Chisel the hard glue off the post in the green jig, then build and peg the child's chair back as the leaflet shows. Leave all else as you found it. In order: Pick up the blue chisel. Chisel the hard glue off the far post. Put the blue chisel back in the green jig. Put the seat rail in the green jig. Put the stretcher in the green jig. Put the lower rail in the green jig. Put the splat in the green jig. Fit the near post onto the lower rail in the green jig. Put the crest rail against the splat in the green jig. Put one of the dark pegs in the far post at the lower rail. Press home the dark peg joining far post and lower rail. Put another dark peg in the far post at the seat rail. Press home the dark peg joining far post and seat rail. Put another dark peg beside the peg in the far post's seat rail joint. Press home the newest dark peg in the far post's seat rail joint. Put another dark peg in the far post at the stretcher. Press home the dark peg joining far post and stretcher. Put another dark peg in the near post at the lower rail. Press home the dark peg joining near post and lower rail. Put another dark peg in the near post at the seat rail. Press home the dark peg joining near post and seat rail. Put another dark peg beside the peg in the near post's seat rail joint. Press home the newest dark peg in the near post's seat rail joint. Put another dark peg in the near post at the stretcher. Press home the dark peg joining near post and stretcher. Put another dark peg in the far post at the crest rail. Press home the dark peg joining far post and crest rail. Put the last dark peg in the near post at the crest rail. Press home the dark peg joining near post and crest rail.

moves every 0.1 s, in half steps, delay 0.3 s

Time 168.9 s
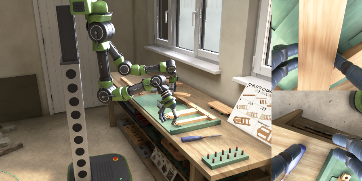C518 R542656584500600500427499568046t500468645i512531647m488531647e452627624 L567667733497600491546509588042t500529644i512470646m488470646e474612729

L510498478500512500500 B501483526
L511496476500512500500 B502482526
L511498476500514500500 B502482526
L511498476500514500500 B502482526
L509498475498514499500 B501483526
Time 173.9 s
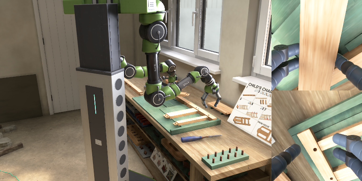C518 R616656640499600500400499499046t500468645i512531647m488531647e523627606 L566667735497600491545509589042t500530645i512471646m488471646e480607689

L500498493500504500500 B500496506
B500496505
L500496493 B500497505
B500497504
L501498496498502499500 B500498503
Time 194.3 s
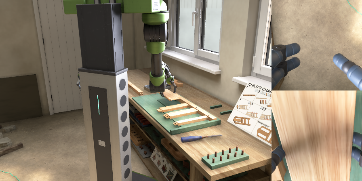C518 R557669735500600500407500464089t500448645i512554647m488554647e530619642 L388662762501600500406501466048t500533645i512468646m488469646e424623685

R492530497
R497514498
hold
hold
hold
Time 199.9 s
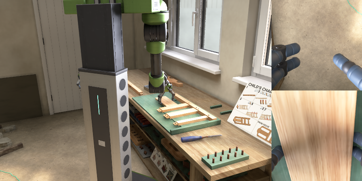C518 R555684732500600500407499464097t500444645i512558647m488558647e529620640 L388661762501600500406501466048t500533645i512468646m488469646e424623685

hold
Rt500501500
hold
R499490497
R499476497
R499460497
R502446497
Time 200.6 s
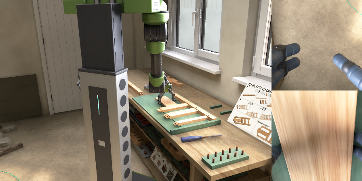C518 R555684732500600500407500464106t500438646i512562647m488561647e529620640 L388661762501600500406501466048t500533645i512468646m488469646e424623685

R508440491500504500500
R514442478500510500500
R520452465500518500500
R525468452500526500500
R527480444500530500500
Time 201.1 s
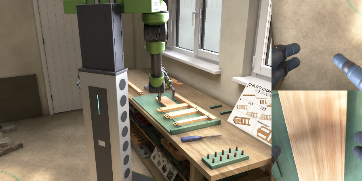C518 R555675731500600500406500465106t500438646i512562647m488561647e529621639 L388662762501600500406501466048t500533645i512468646m488469646e424623685

R528488439500534500500
R528490435500534500500
R531492434498536499500
R532492433497536501500
R533494435497536501500
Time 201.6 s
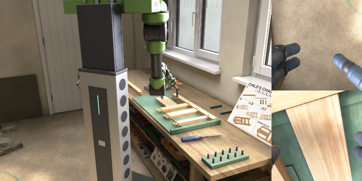C518 R560669721500600501401500484106t500438646i512562647m488561647e529622634 L388661762501600500406501466048t500533645i512468646m488469646e424623685

R531496434500534500500
R531494434500534500500
R532492433500534500500
R531490434500536500500
R530490436498534499500
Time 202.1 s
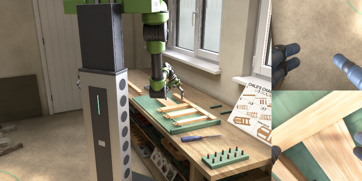C518 R567668708500600500400500510106t500438646i512562647m488561647e530624627 L388662762501600500406501466048t500533645i512468646m488469646e424623685

R528490439498532499500
R525492447498528499500
R520494455500522500500
R514496468500516500500
hold
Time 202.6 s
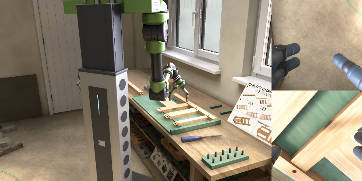C518 R573666694500600500406500534106t500438646i512562647m488561647e530626620 L388661762501600500406501466048t500533645i512468646m488469646e424623685

R503498492
hold
hold
hold
B500501497
B501505490
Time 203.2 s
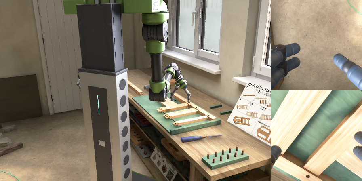C518 R575665690500600500409500542106t500438646i512562647m488561647e529626618 L388661762501600500406501466048t500533645i512468646m488469646e424623685

B503510479
B504515467
B505519455
B507524446
B508528438
B509530431
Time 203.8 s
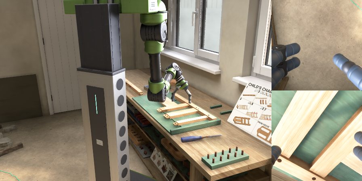C518 R577665686500600500412500547106t500438646i512562647m488561647e527626617 L394661768501600500404501472048t500533645i512468646m488469646e425623691

B510532425
B511534422
B511535420
B511535420
L499498497 B510534422
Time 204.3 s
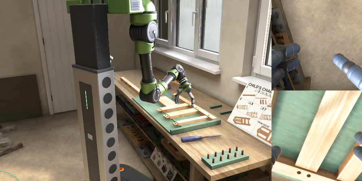C518 R580665670500600500426500567106t500438646i512562647m488561647e515626615 L422661794501600500400501495048t500533645i512468646m488469646e434623710

B510532427
B509529432
B508527439
B506523447
B505519457
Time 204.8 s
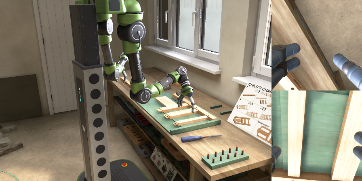C518 R579665651500600500448500585106t500438646i512562647m488561647e501626616 L462662814501600500403501524048t500533645i512468646m488469646e450623731

B504514467
B503509479
B501504491
hold
hold
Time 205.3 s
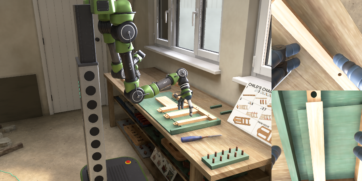C518 R576665639500600500463500593106t500438646i512562647m488561647e492626619 L489662821500600499408501540048t500533645i512468646m488469646e463623741

hold
hold
hold
R498502499t500507500i500493500m500493500 L496500507500496500500
R497506498t500512500i500489500m500488500 L491502513500490500500
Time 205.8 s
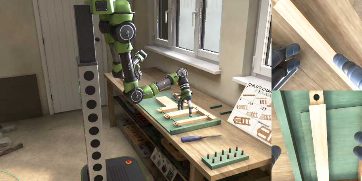C518 R575665637500600500466500594106t500438646i512562647m488561647e492626619 L493661821500600500409501542048t500533645i512468646m488469646e465623742

R495512497t500512500i500489500m500488500 L486506525500484500500
R494516498t500511500i500489500m500488500 L483510534500480500500
R496518499t500511500i500488500m500488500 L482510543500476500500
R496518499t500512500i500488500m500488500 L480512549500474500500
R496518499t500511500i500488500m500489500 L479512551500472500500
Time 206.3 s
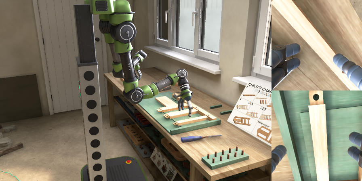C518 R575666638500600500466500594087t500448646i512552647m488552647e491626619 L492662823500600499408501538048t500533645i512468646m488469646e465623743

R496520499t500504500i500497500m500496500 L477514550502472501500
R496520499t500516497i500488498m500487498 L476514551502472501500
R498522499t500504499i500497499m500497499 L478514552502472501500
R498522499t500516496i500487498m500488498 L479514553501470498500
R499522497t500494501i500502501m500503501 L479514553501470498500
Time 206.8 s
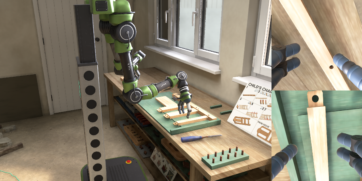C518 R574670638500600500466500594057t500463646i512537647m488536647e490626618 L488665833500600499402501520048t500533645i512468646m488469646e468620753

R498522496m500504501 L479514551500470500500
R498520496 L479514551502472501500
R499520497 L479514551502472501500
R499522497 L479516551502472501500
R498522499 L480518545500472500500
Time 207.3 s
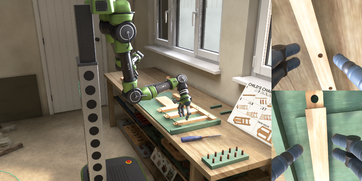C518 R574675638500600500466500594045t500469645i512531646m488531646e490626618 L484669845501600499400501499048t500533645i512468646m488469646e469614765

R499522502 L484522540500470500500
R496520502 L486524532501472498500
R497518501 L488524526501474498500
R498516499 L491522518500480500500
R499512497 L494516513502484501500
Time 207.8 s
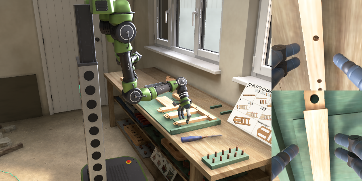C518 R574680638500600500466500594051t500465645i512534647m488534646e489626618 L480673855500600499402500478048t500533645i512468646m488469646e470605778

L497508508
R501502498
hold
R499500497
hold
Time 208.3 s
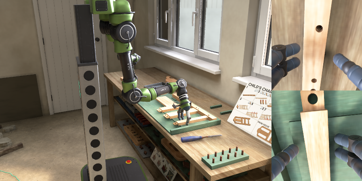C518 R574683638500600500466500594051t500465645i512534647m488534646e489626618 L478678860500600500407500464048t500533645i512468646m488469646e471597786

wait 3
L499498494
hold
hold
L499496497
hold
hold
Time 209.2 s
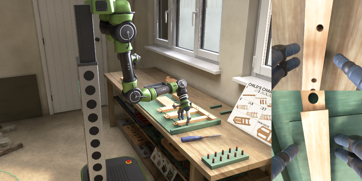C518 R574683638500600500466500594051t500465645i512534647m488534646e489626618 L478678860500600500407500464048t500533645i512468646m488469646e471597786

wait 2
R501500496
R500498493
R499498490
R500500488
R500500488
R502500489
R501500491
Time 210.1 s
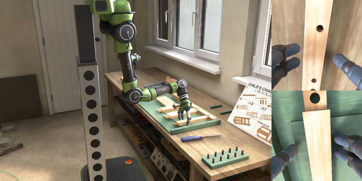C518 R574683637500600500466500594051t500465645i512534647m488534646e489626618 L478678860500600500407500464048t500533645i512468646m488469646e471597786

R503500492
R502502494
hold
hold
hold
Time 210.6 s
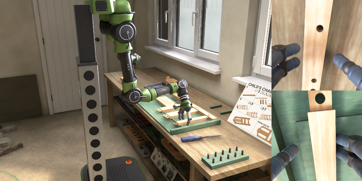C518 R574683636500600500466500594052t500465645i512534647m488534646e489626618 L478678860500600500407500464048t500533645i512468646m488469646e471597786

R496484502 L498502499
R494466506 L498506499503500499500
R495444504 L500510500506500502500
R498430499 L501514498508500503500
R504428479 L501516498508500503500
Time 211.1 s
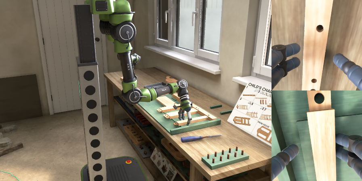C518 R575682636500600500466500594052t500465645i512534647m488534646e489626618 L478678860500600500407500464048t500533645i512468646m488469646e471597786

R511436457 L503516499509500504500
R517454430 L501516498509500504500
R522472412 L502516497509500504500
R522486400 L501518496509500504500
R523492396 L501516496509500504500
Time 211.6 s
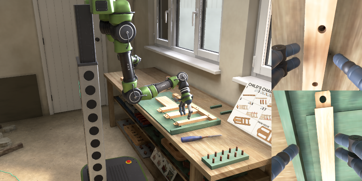C518 R575669632500600500466500594052t500465645i512534647m488534646e489626618 L479682860498600506407500464048t500533645i512468646m488469646e472598785

R521494394 L499514497508500503500
R521496394498502499500 L501508498506500502500
R521494394 L501504498
R523492396
R523490396
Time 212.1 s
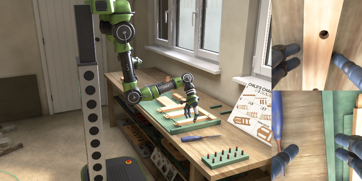C518 R580666612500600501466499594052t500465645i512534647m488534646e490626615 L479686860495599512407500464048t500533645i512468646m488469646e472600783

R525492397
R524492401499502502500
R524494408
R520494422
R514496438
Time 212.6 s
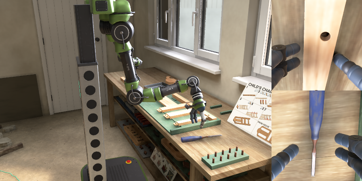C518 R586665590500600500466500594052t500465645i512534647m488534646e494626613 L479686860495599513407500464048t500533645i512468646m488469646e473600783

R509496461
hold
hold
hold
hold
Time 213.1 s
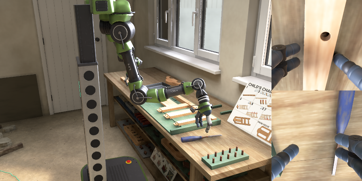C518 R589664576499600500467499594052t500465645i512534647m488534646e501624610 L479686860495599513407500464048t500533645i512468646m488469646e473600783

hold
hold
R498502499
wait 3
Lt500496500i500503500m500504500
Lt500495500i500504500
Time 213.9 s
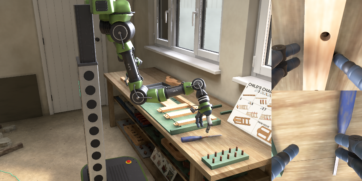C518 R589664576499600500467500594052t500465645i512534647m488534646e501624610 L479686860495599513407500464048t500533645i512468646m488469646e473600783

Lt500495500m500504500
Lt500495500i500504500m500504500
Lt500495500i500504500m500504500
Lt500495500i500504500m500504500
Lt500501500i500504501m500504501
Lt500501500i500504501m500500501
Lt500498499i500499500
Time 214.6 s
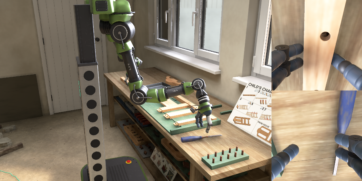C518 R589664576499600500467500594052t500465645i512534647m488534646e501624610 L479686860495599513407500464036t500527646i512473646m488474646e473600783

Lt500483495i500508497m500509497
Lt500471488i500518493m500520492
Lt500465483i500526490m500527489
Li500526490
Lt500468484m500527489
hold
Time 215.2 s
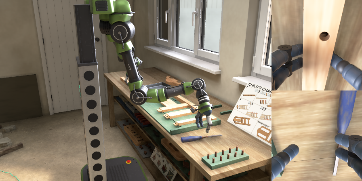C518 R589664576499600500467500594052t500465645i512534647m488534646e501624610 L479686860495599513407500464031t500524645i512476646m488476647e473600783

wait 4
L498490499
L497484501
L496476499
L497470498
L498466496500504500500t500469485i500527489
L501460496500506500500
